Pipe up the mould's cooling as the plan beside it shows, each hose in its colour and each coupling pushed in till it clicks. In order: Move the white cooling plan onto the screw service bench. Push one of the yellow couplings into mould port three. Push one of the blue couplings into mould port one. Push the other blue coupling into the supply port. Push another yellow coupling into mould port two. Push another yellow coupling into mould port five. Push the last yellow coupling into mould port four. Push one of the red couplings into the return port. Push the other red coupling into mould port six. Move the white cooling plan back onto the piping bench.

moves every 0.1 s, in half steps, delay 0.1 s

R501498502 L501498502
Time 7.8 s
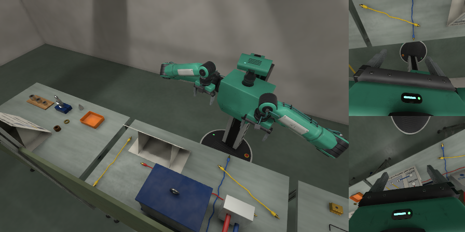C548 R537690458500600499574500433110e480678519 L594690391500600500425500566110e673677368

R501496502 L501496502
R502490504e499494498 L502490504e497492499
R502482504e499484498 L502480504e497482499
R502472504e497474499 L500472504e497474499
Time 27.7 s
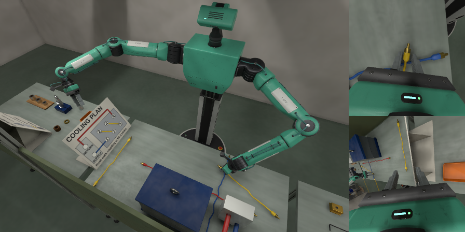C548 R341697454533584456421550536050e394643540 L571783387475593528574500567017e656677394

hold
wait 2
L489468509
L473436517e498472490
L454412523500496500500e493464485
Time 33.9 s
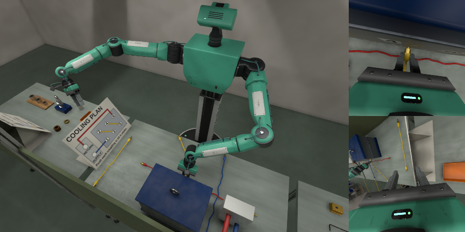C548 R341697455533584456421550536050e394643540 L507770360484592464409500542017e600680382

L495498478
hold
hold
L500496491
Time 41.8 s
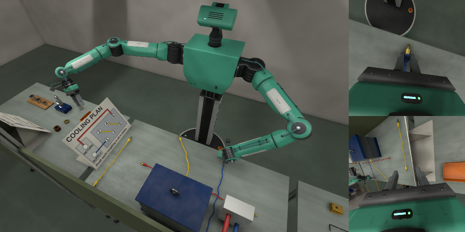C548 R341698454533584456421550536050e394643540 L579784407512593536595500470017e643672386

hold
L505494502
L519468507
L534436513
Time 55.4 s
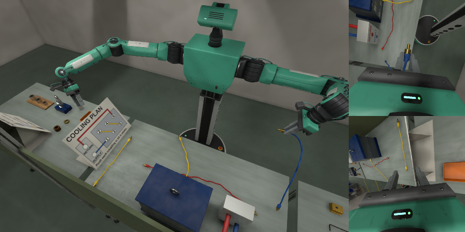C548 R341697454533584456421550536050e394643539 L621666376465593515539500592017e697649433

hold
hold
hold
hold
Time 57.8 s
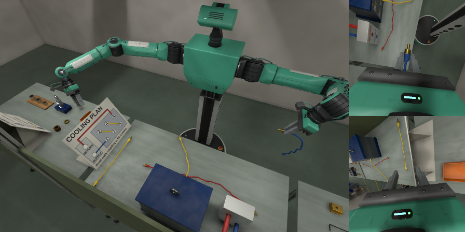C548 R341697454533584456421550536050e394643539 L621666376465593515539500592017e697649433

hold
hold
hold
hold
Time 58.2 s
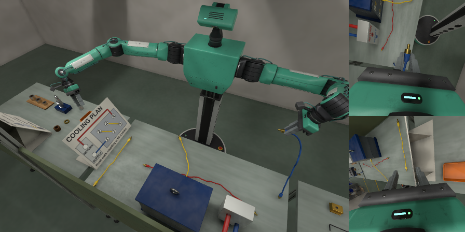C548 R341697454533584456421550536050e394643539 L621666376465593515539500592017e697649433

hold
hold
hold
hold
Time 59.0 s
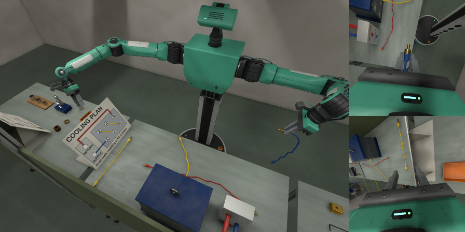C548 R341697454533584456421550536050e394643539 L621666376465593515539500592017e697649433

hold
hold
hold
hold
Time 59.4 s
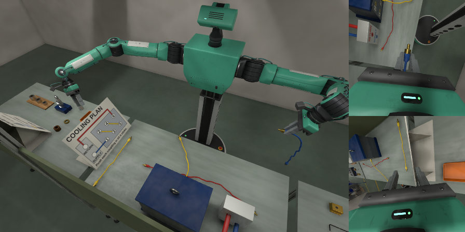C548 R341697454533584456421550536050e394643539 L621666376465593515539500592017e697649433

hold
hold
hold
hold
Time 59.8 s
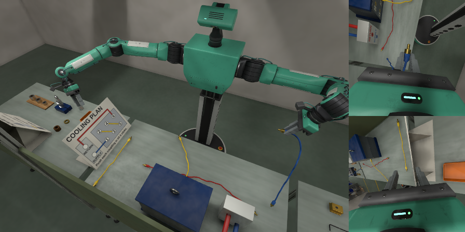C548 R341697454533584456421550536050e394643539 L621666376465593515539500592017e697649433

hold
hold
hold
hold
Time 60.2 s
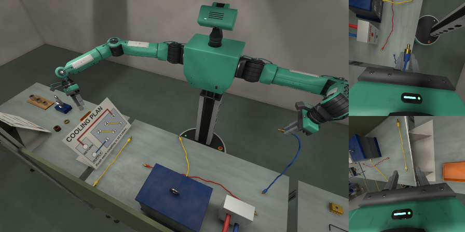C548 R341697454533584456421550536050e394643539 L621666376465593515539500592017e697649433

hold
hold
hold
hold
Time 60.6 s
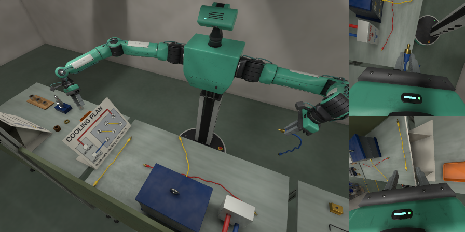C548 R341697454533584456421550536050e394643539 L621666376465593515539500592017e697649433

hold
L478524495499498498500
L449552486499494498500
L426576479500490500500
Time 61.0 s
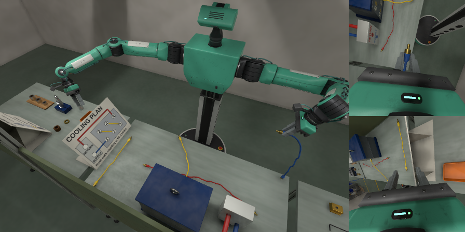C548 R341697455533584456421550536050e394643539 L615671375466593514537499593017e696649430

L417586476498488501500
L412592476498486501500
L412594476498486501500
L413596478498486501500
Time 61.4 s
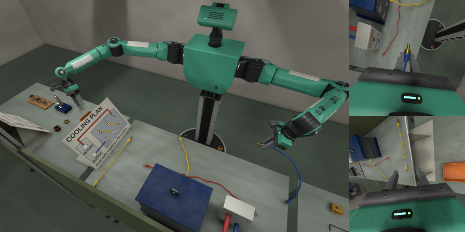C548 R341698454533584456421550536050e394643539 L597691369465593511528499596017e689647420

L414598480498486501500e451498437
L416600484499484503500e447500436
L418602489498484501500
L421606496498480501500
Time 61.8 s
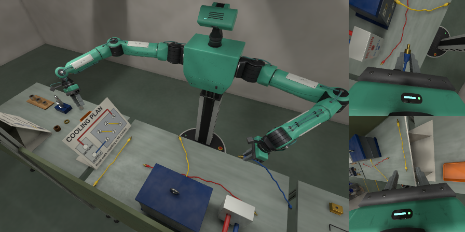C548 R341698454533584456421550536050e394643539 L578713365464593507518500598017e678648407

L423606500498478501500
L428608506498476501500
L430610510498476501500e429532446
L431612512500476500500e423534447
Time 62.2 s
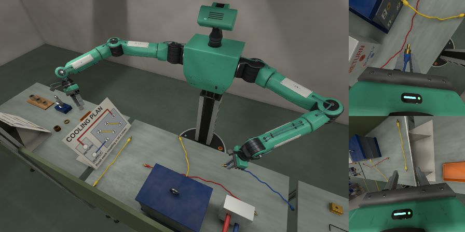C548 R341697454533584456421550536050e394643540 L562736366463593500501500600017e665654395

L430608510500472500500
L432598509500458500500
L437582507499444503500
L448564502498436501500
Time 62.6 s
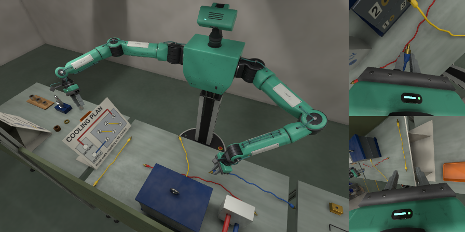C548 R341698454533584456421550536050e394644540 L547758367465593490472500596017e649665387

L455548498498432501500
L454536490498430501500
L450528483499432503500
L450522477499438503500e430546492
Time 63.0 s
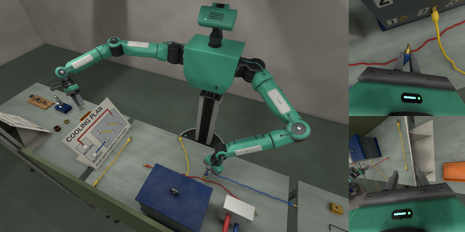C548 R342697454533584456421550536050e394644539 L540767365475593473429502571017e637677385

L451516474500446504500e433534493
L449510475501458506500e440528494
L449506479501470508500e450524496
L471504485499482503500
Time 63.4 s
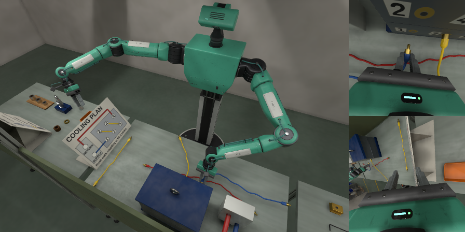C548 R341697454533584456421550537050e394643540 L531771358484593467411500545017e625683384

hold
hold
hold
hold
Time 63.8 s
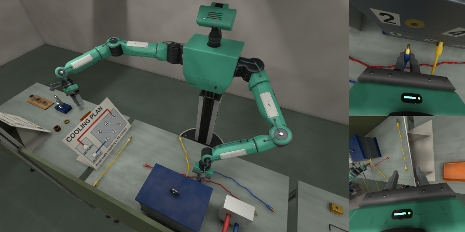C548 R341697455533584456421550536050e394643540 L531772357484593465409500542017e624684384

hold
hold
L503496501
L504496500
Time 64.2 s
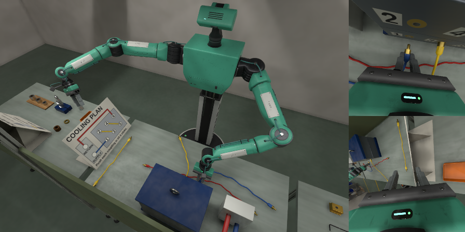C548 R341698454533584456421550536050e394643540 L530772357485593466409501542017e624684384

L504498500501498502500
hold
L503498501500500500500
L500496496
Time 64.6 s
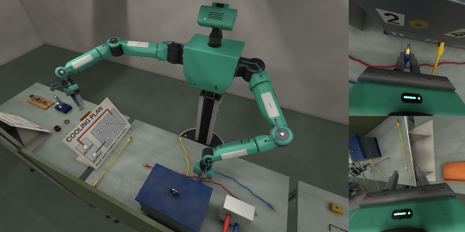C548 R341697454533584456421550536050e394643540 L531772357484593466409500542017e624684384

L500494485500498500500
L497492479
L499494483
L498498490
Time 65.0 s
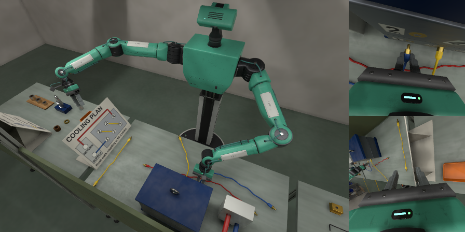C548 R341698454533584456421550536050e394643540 L530771354485593466409500541017e623683384

L498498490
L498498490
L498496490
L500498491
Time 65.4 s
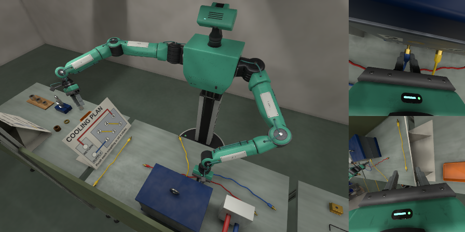C548 R341698455533584456421550536050e394643540 L529771352485593466409500541017e622683383

hold
hold
L499498487
L495498480
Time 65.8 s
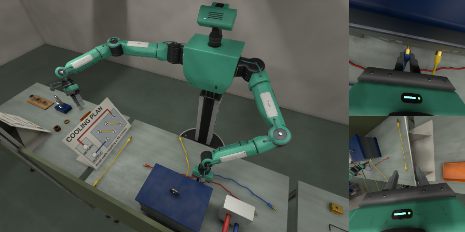C548 R341697455533584456421550536050e394643540 L528771351484593466409500541017e621683383

L495498480
L495498478
L496498477
L495498480
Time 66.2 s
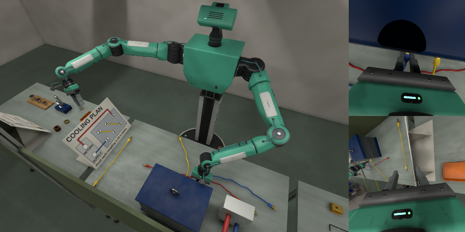C548 R341697455533584456421550536050e394643539 L528771350485593467409500541017e620683383

hold
L498498481
hold
hold
L501498488e494492496
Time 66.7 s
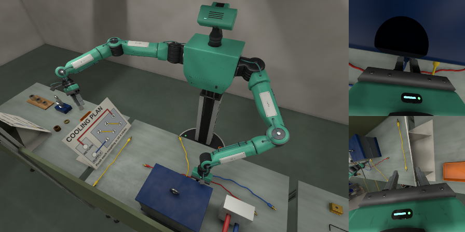C548 R341697455533584456421550536050e394643539 L528771350485593468409500541017e619684383

L505498496e499494498
L505498502
L507498506
hold
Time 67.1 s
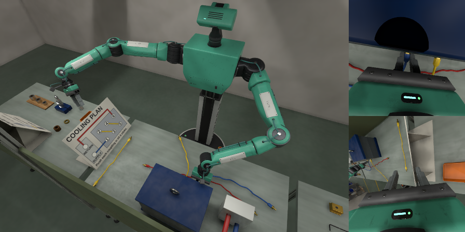C548 R341698454533584456421550537050e394643539 L528771350485593466409500541017e620683383

hold
L503496503500500500500
hold
hold
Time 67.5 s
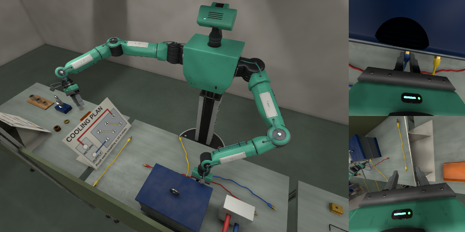C548 R341698454533584456421550536050e394643540 L528771350484593466409500542017e620683383

hold
L504496505500500500518
hold
hold
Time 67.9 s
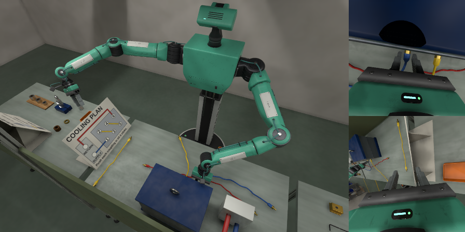C548 R341698454533584456421550536050e394643540 L528770350484593466409500542035e621683383

hold
L503498501
L518476510500498500500
L539448522
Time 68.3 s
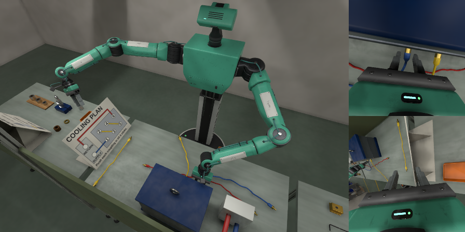C548 R341698454533584456421550536050e394643540 L529769351485593466409500541035e622682383

L575444516500494500500
L608460501500486500500e590468514
L629482483500470500500e589474521
L633500473502456499503e578486526
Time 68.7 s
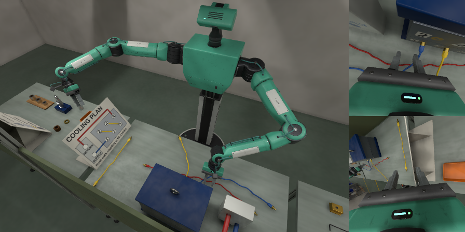C548 R341697455533584456421550536050e394643540 L549760351489592463405500530035e641675386

R502498499 L633510468502446499500e571494529
L633512468500444500504e564496530
L633510468500444500500e557494529
L635510469500444500500e553492529
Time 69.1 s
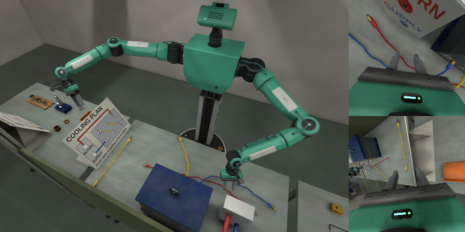C548 R341698454533584456421550536050e394643539 L577762344504593463400500490040e656674393

L635510467500442500500e548492529
L635512467502444499505e540494526
L631516469502444499500e532498523
L626518469499446498500e527498521
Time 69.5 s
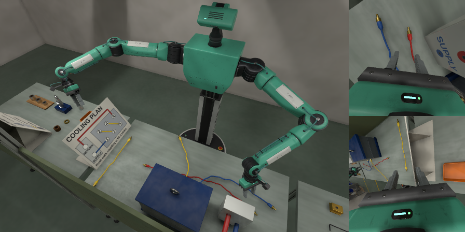C548 R341697454533584456421550536050e394643539 L606765337518593468413500450045e666672399

L615522474499456498500e520498515
L599524477500466500500
L579524481500480500500
L560522486500490500500
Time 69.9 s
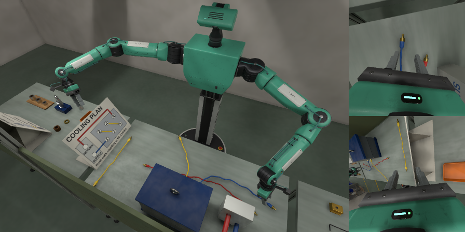C548 R341697454533584456421550536050e394643539 L627770332526593474429500429045e670672402

L536516492
hold
hold
hold
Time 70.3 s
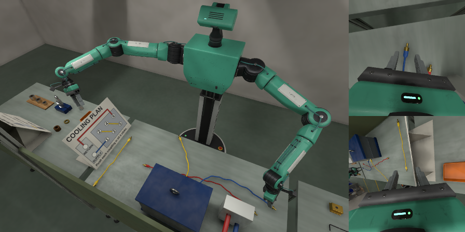C548 R341697454533584456421550536050e394643539 L632772330527593474430500428045e670673403

hold
hold
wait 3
L504526500498500501497
L510552498498500501489
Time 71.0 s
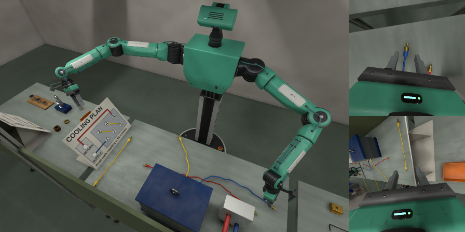C548 R341697454533584456421550536050e394643539 L632773330527593474430500428045e670673402

L510554498
L508538498
L504520500
hold
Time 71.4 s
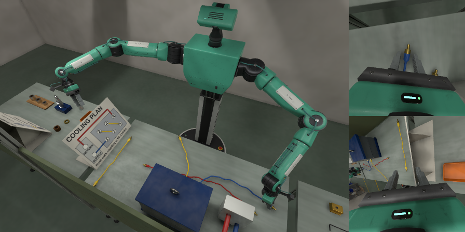C548 R341697454533584456421550536050e394643539 L633783330527593474430500428034e667678402

hold
L501498502500500500466
hold
hold
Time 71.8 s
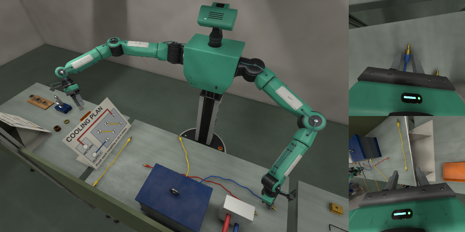C548 R341697454533584456421550536050e394643539 L633783330527593473430500428016e667678402

hold
hold
hold
L488470503e499484494
L470442507500506500500
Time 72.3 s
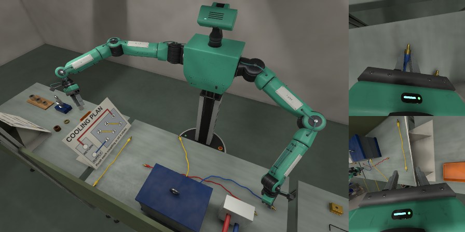C548 R341697454533584456421550536050e394643539 L632781330527593473430500428016e667677401

L449430514500524500500
L436436523500544500500
L429448528500556500500
L424466530500562500500
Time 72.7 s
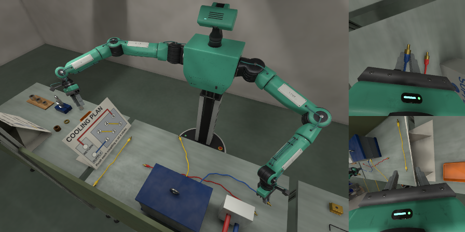C548 R341697454533584456421550536050e394643539 L619768334519593467413500451016e671671403

L423482533500564500500
L422492536501564502500e496496495
L422498536501564502500e489496490
L420500532501562502500e483502486
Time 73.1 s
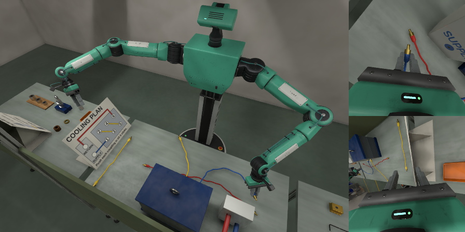C548 R341697454533584456421550536050e394643539 L602766341502593462400500496015e671670402

L422506527498560501500e476506482
L427514514498556501500
L443524482501544502500
L464532455501530502500
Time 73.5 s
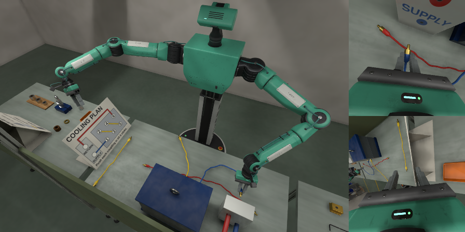C548 R341697454533584456421550536050e394643539 L586769342487593465407500536015e665672398

L477528449
L484520459
L492508477
L498500495
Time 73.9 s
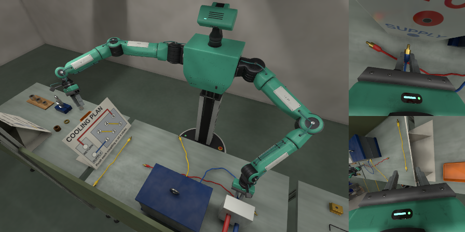C548 R341698454533584456421550536050e394643539 L582774333484593466409500541015e658675394

hold
hold
L498492496
L494484492502500499500
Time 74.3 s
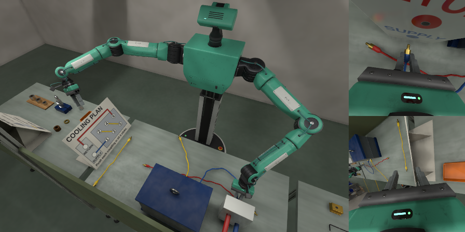C548 R341697454533584456421550536050e394643539 L582774333484593466409500541015e658675394

L491480491
L490482492502500499500
L492490493
L496494491
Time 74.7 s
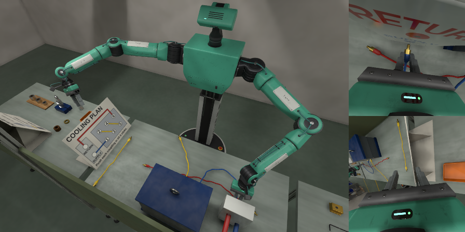C548 R341698454533584456421550536050e394643539 L579771331485593467409500541015e656674393

L498498490
L498498490
L497498493
L497498493e484496490
